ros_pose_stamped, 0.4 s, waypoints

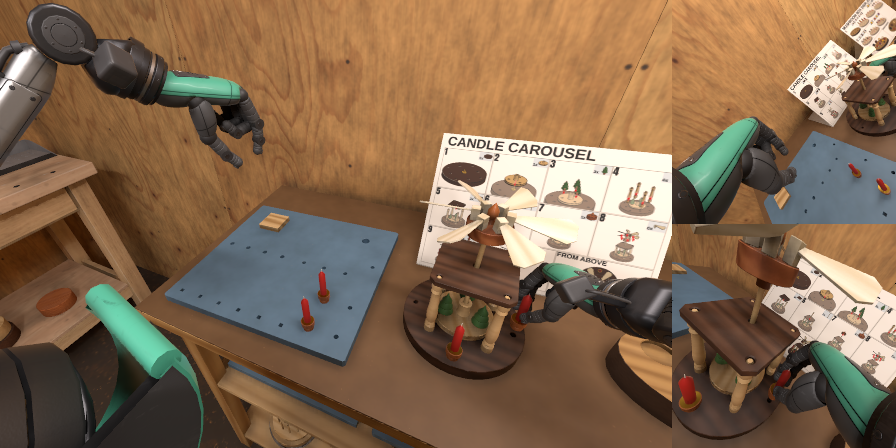R 540 14 90, 1 31 -95, 88 45 16, 5, tips 16 36 124, 24 57 125, 6 56 124, -10 43 56, -22 42 51. L 375 427 335, 25 -7 -97, -93 26 -26, 10, tips 15 -29 124, 15 -65 125, 7 -43 74, -10 -40 66, -22 -39 59. Base. Head 36 32. Camera 108 53 510, 64 50 -58, 59 -80 -5
right_pose: {position: {x: 0.5398, y: 0.0144, z: 0.0904}, orientation: {x: -0.505, y: -0.849, z: -0.138, w: 0.073}}
right_gripper: {position: 0.0051}
right_thumb: {thumb_x: 0.0157, thumb_y: 0.0364, thumb_z: 0.1241}
right_index: {index_x: 0.0242, index_y: 0.0568, index_z: 0.1254}
right_middle: {middle_x: 0.0060, middle_y: 0.0563, middle_z: 0.1238}
right_ring: {ring_x: -0.0098, ring_y: 0.0431, ring_z: 0.0561}
right_little: {little_x: -0.0218, little_y: 0.0418, little_z: 0.0507}
left_pose: {position: {x: 0.3747, y: 0.4272, z: 0.3348}, orientation: {x: -0.599, y: 0.790, z: -0.104, w: 0.079}}
left_gripper: {position: 0.0099}
left_thumb: {thumb_x: 0.0151, thumb_y: -0.0290, thumb_z: 0.1243}
left_index: {index_x: 0.0151, index_y: -0.0646, index_z: 0.1251}
left_middle: {middle_x: 0.0065, middle_y: -0.0431, middle_z: 0.0739}
left_ring: {ring_x: -0.0100, ring_y: -0.0398, ring_z: 0.0658}
left_little: {little_x: -0.0216, little_y: -0.0389, little_z: 0.0592}
base: {forward: 0.0000, left: 0.0000, turn_left: 0.000}
head: {pan: 0.636, tilt: 0.557}

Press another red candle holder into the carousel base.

right_pose: {position: {x: 0.5369, y: 0.0146, z: 0.0761}, orientation: {x: -0.505, y: -0.849, z: -0.138, w: 0.073}}
right_gripper: {position: 0.0000}
right_thumb: {thumb_x: 0.0179, thumb_y: 0.0436, thumb_z: 0.1219}
right_index: {index_x: 0.0229, index_y: 0.0514, index_z: 0.1235}
right_middle: {middle_x: 0.0060, middle_y: 0.0552, middle_z: 0.1233}
right_ring: {ring_x: -0.0101, ring_y: 0.0426, ring_z: 0.0560}
right_little: {little_x: -0.0211, little_y: 0.0410, little_z: 0.0512}
left_pose: {position: {x: 0.3747, y: 0.4272, z: 0.3350}, orientation: {x: -0.599, y: 0.790, z: -0.104, w: 0.079}}
left_gripper: {position: 0.0100}
left_thumb: {thumb_x: 0.0151, thumb_y: -0.0286, thumb_z: 0.1240}
left_index: {index_x: 0.0149, index_y: -0.0644, index_z: 0.1250}
left_middle: {middle_x: 0.0064, middle_y: -0.0437, middle_z: 0.0739}
left_ring: {ring_x: -0.0101, ring_y: -0.0398, ring_z: 0.0657}
left_little: {little_x: -0.0212, little_y: -0.0394, little_z: 0.0590}
